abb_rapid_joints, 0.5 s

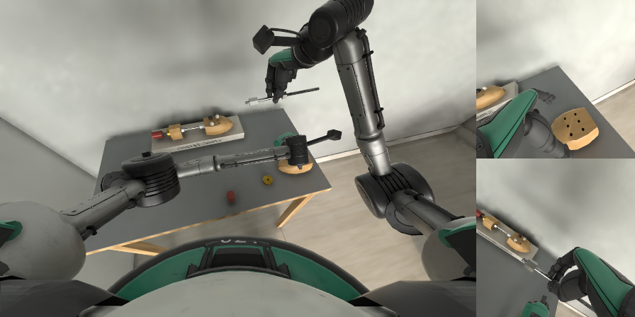R joints 42 20 -26 119 29 -107 26, 475 -96 1114, 0 1 -100, 97 25 0, 3, tips 16 35 124, 24 54 125, 6 52 125, -10 43 56, -22 42 51. L joints 51 -3 -82 79 10 -74 103, 445 -205 889, 6 -36 -93, -98 -19 1, 96, tips 15 12 123, 24 -106 124, 6 -106 126, -10 -40 66, -22 -39 60. Torso joints 347. Base. Head 0 54. Camera 88 0 1392, 55 0 -83, 0 -100 0
T_ROB_R: MoveAbsJ [42.1,19.8,-26.0,118.7,28.8,-106.6,25.7], vmax, fine, tool0;
T_ROB_R: g_MoveTo 2.8;
T_ROB_R: Set_thumb [15.5,35.0,124.3];
T_ROB_R: Set_index [23.9,53.9,125.4];
T_ROB_R: Set_middle [6.3,51.8,125.2];
T_ROB_R: Set_ring [-9.8,42.9,55.9];
T_ROB_R: Set_little [-22.0,42.3,50.9];
T_ROB_L: MoveAbsJ [51.4,-3.2,-82.4,78.8,9.9,-73.6,103.0], vmax, fine, tool0;
T_ROB_L: g_MoveTo 96.0;
T_ROB_L: Set_thumb [15.4,11.7,123.1];
T_ROB_L: Set_index [23.9,-105.6,124.4];
T_ROB_L: Set_middle [6.0,-106.4,125.5];
T_ROB_L: Set_ring [-10.1,-40.1,65.8];
T_ROB_L: Set_little [-21.6,-38.7,59.7];
Set_torso [347.0];
Set_base [0.0,0.0,0.0];
Set_head [0.1,54.5];

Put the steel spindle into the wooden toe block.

T_ROB_R: MoveAbsJ [42.2,19.7,-26.1,118.6,28.8,-106.7,25.8], vmax, fine, tool0;
T_ROB_R: g_MoveTo 0.1;
T_ROB_R: Set_thumb [16.0,45.9,121.1];
T_ROB_R: Set_index [22.7,49.0,123.7];
T_ROB_R: Set_middle [5.5,45.5,122.7];
T_ROB_R: Set_ring [-10.1,42.4,55.8];
T_ROB_R: Set_little [-21.5,41.9,51.2];
T_ROB_L: MoveAbsJ [49.9,-10.1,-88.0,63.4,8.1,-63.4,106.7], vmax, fine, tool0;
T_ROB_L: Set_thumb [15.4,11.8,123.1];
T_ROB_L: Set_index [23.9,-105.5,124.5];
T_ROB_L: Set_middle [5.9,-106.1,125.4];
T_ROB_L: Set_ring [-10.1,-40.1,65.6];
T_ROB_L: Set_little [-21.4,-38.7,59.7];
